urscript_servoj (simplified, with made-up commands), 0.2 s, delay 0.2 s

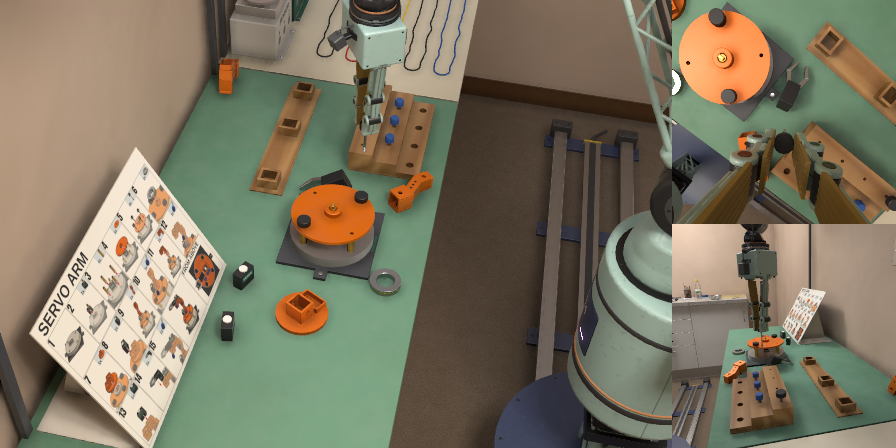R joints 17 24 120 -1 36 -47, 620 -186 188, 0 -2 -100, 52 -86 1, 24. Torso joints 55. Base. Camera 419 1253 1339, 12 -70 -71, -98 -21 4
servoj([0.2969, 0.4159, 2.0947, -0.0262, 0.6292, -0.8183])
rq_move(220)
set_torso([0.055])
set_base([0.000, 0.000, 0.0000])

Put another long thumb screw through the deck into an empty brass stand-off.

servoj([0.2316, 0.4008, 2.1209, -0.0106, 0.6237, -1.0574])
rq_move(234)
set_base([0.000, 0.000, -0.0004])
